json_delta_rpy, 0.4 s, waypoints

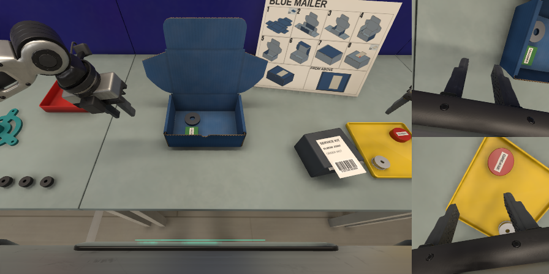R 431 -573 110, 15 -16 -98, -72 -69 0, 67. L 416 219 147, 21 -17 -96, -1 -98 17, 35. Base. Head 0 57. Camera 110 0 504, 54 0 -84, 0 -100 0

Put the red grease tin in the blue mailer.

{"right": {"position": {"x": -1.7, "y": -73.3, "z": -36.9}, "rotation": {"roll": -0.2, "pitch": 0.0, "yaw": -8.9}}, "left": {"position": {"x": -0.2, "y": 0.1, "z": -0.5}}}
